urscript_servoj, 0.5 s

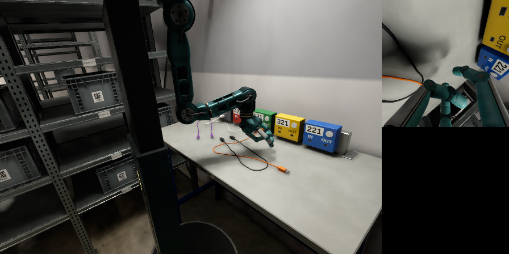R joints 17 -8 112 0 -105 31, 385 -143 59, 44 -47 -77, 51 -57 64, 37, tips 0 29 106, 23 13 153, -22 13 153. Torso joints 836. Base. Camera -216 -687 479, 37 85 -38, 90 -43 -10
servoj([0.2957, -0.1322, 1.9619, 0.0018, -1.8269, 0.5355])
rq_move(191)
set_thumb([0.000, 0.029, 0.106])
set_index([0.023, 0.013, 0.153])
set_middle([-0.022, 0.013, 0.153])
set_torso([0.836])
set_base([0.000, 0.000, 0.0000])

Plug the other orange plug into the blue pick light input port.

servoj([0.4984, -0.0725, 1.8616, -0.0008, -1.7923, 0.9025])
set_index([0.022, 0.013, 0.153])
set_middle([-0.022, 0.013, 0.152])
set_base([0.000, 0.000, -0.0002])
